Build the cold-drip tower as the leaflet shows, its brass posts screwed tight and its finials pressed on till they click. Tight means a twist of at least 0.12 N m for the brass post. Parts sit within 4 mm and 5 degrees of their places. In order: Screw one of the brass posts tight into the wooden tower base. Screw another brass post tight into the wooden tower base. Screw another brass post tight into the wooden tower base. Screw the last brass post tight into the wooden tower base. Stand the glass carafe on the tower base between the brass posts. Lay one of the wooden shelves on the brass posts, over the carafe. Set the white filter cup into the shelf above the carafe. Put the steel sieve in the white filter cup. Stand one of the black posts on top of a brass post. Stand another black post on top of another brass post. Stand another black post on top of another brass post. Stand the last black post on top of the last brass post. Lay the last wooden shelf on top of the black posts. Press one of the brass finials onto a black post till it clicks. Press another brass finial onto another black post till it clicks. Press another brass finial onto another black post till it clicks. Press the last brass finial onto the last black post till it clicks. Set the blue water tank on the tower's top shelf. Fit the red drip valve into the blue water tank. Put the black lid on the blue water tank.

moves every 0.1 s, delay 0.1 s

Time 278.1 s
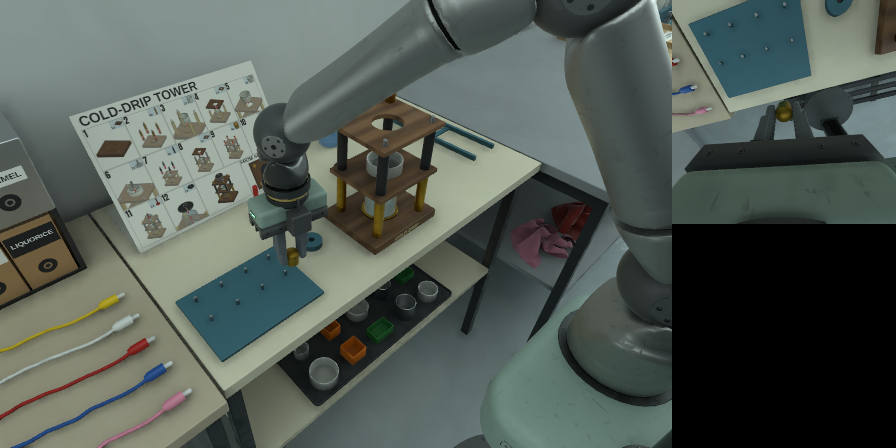C541 R487635382499600500585501552024e559526363

R532472532
R532471532
R531471533
R530472534
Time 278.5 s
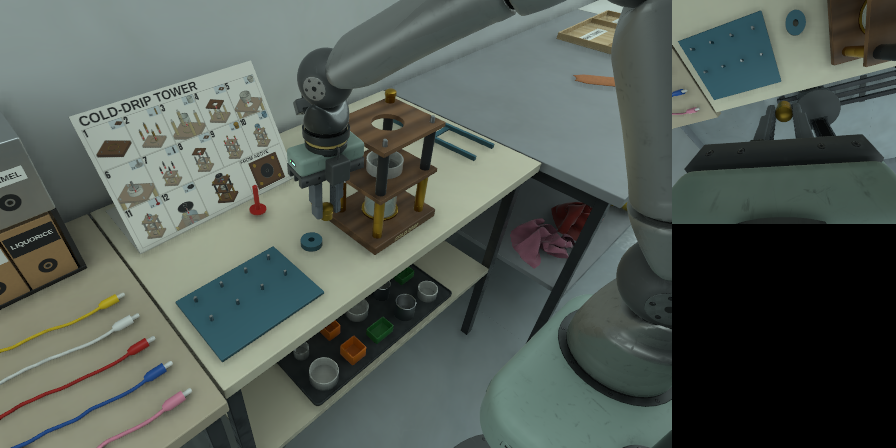C541 R502621399499600500585500552024e575519363

R529472535
R530471535
R532471534
R533470534
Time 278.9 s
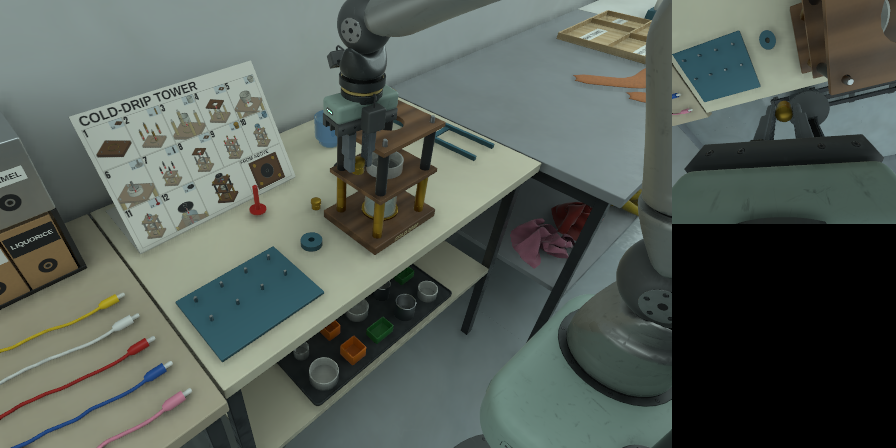C541 R514609412500600500585500552024e582517363

R533471534
R531474534
R530478534
R532483536
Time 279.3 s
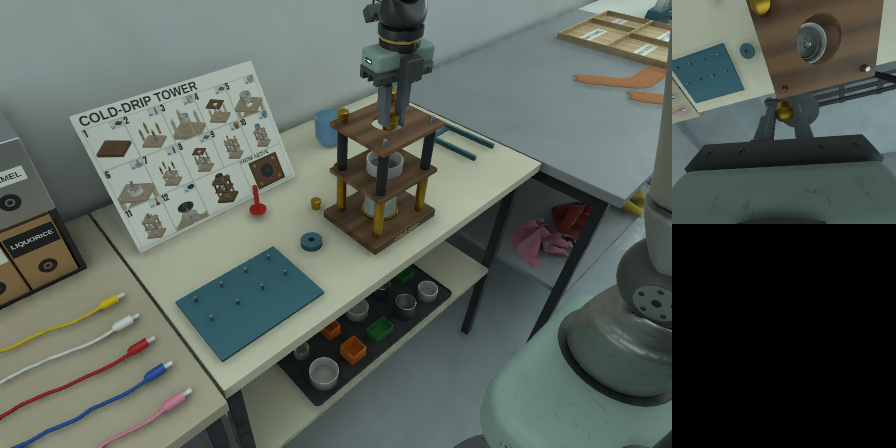C541 R529597427500600500585500552024e588515363

R535488538
R534500537
R531512534
R524520526
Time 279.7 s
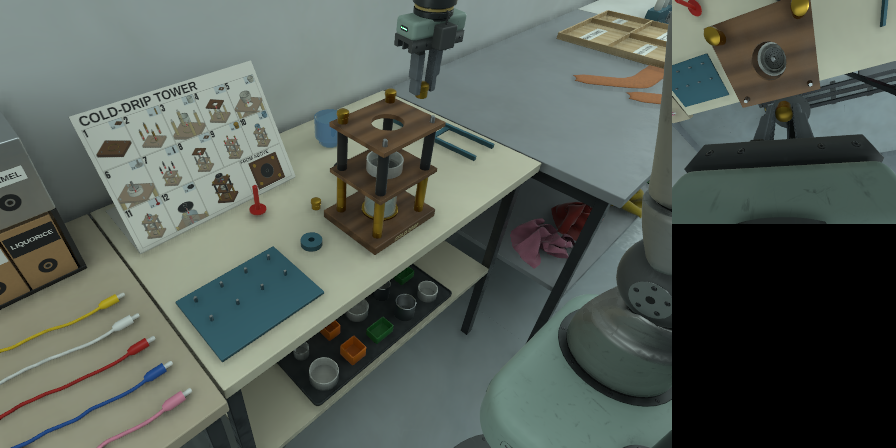C541 R543592444500600500585500552024e589516368

R516524517
R507520507
R502513502
R499507499
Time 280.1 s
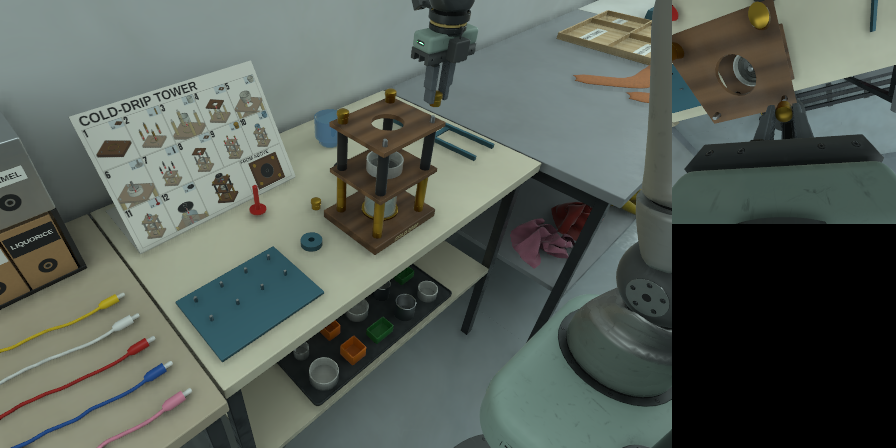C541 R551601452500600500585500552024e589518374

R499504499
hold
hold
R500501500
R500502499
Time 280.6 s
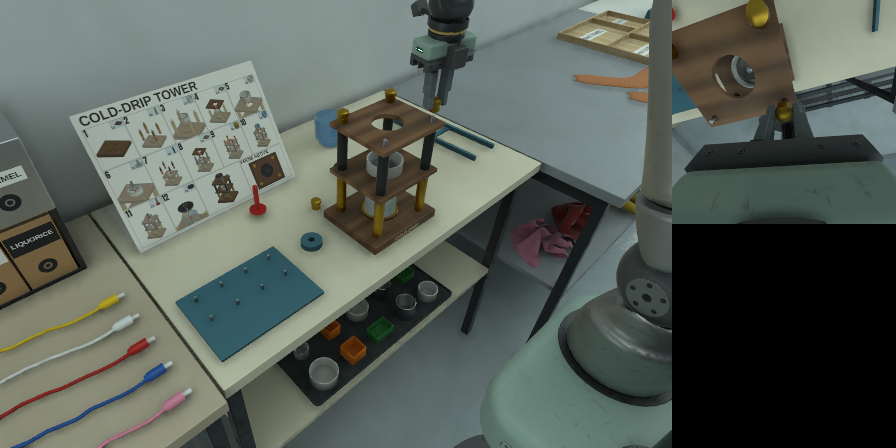C541 R551603452500600500585500552024e588518374

R499503499
R499503499
R500504500
R501504500
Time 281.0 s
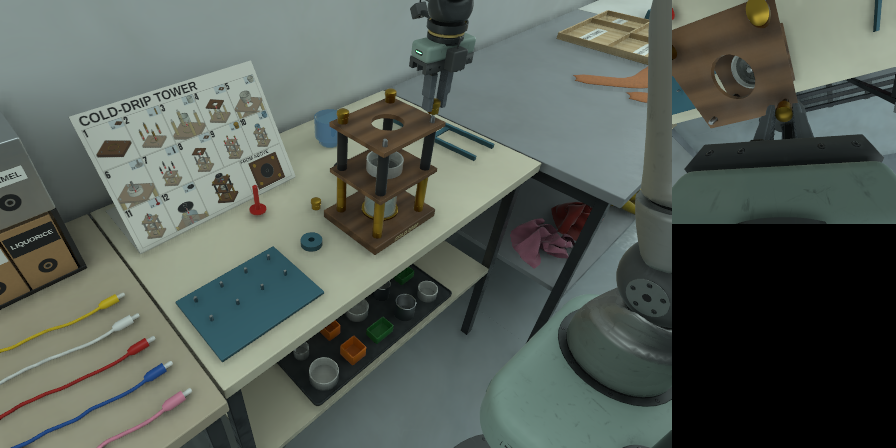C541 R550605451500600500585500552024e588518374

R501504499501500500500
R500503499
R500502500
R500503501
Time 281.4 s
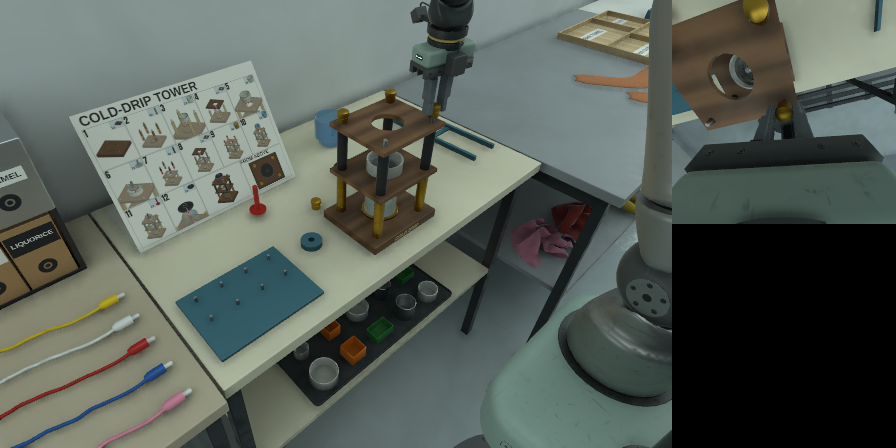C541 R551606451500600501585500552024e588518374

R500503501
R500502500
R500503500
R500504500
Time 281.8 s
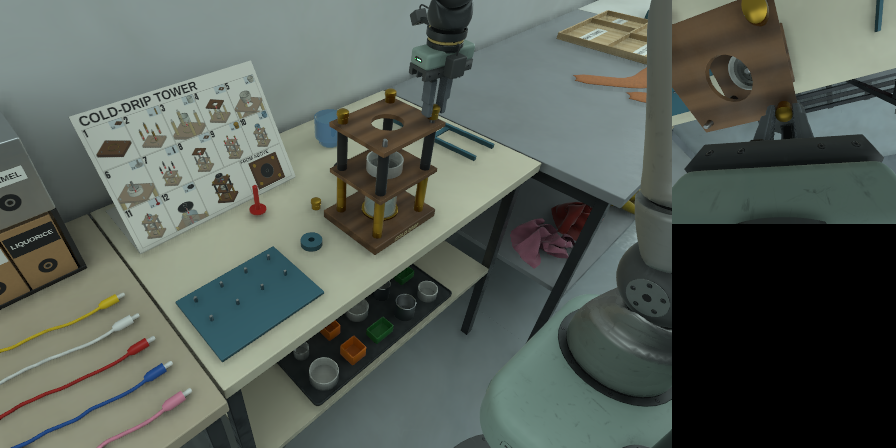C541 R551607451500600501585500552024e588518374

R500504500
R500504500
R500505500
R500505500
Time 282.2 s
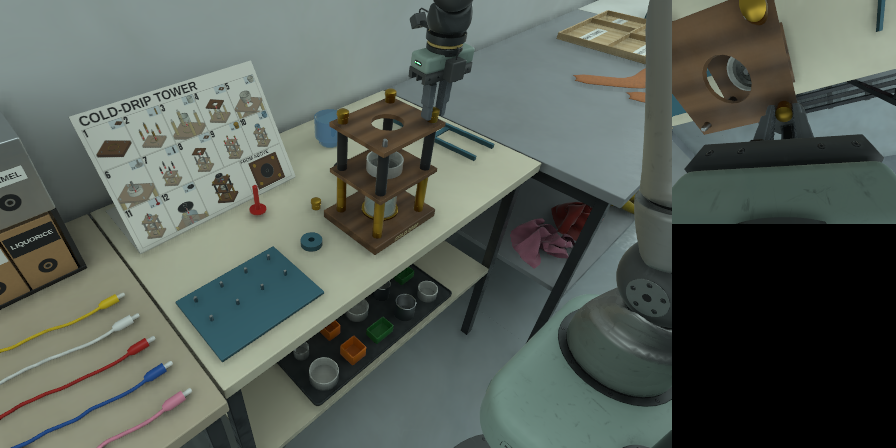C541 R551609451500600501585500552024e588519375

R500500500
hold
hold
hold
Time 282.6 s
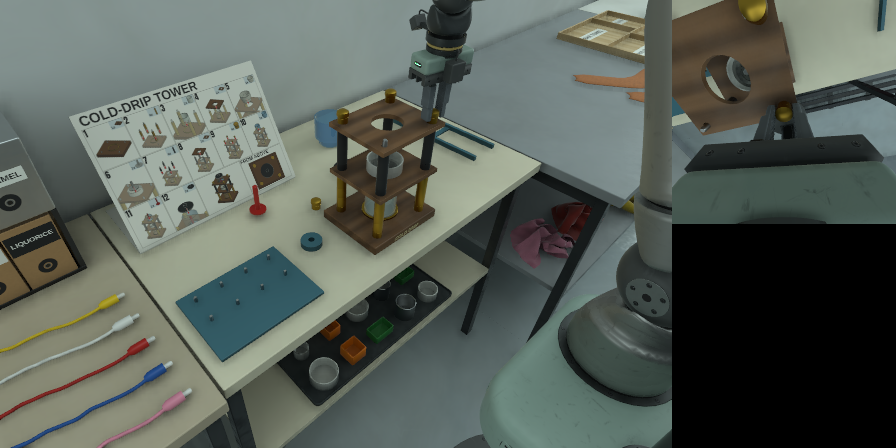C541 R551610451500600501585500552024e588519375

hold
hold
R500500500500500500515
hold
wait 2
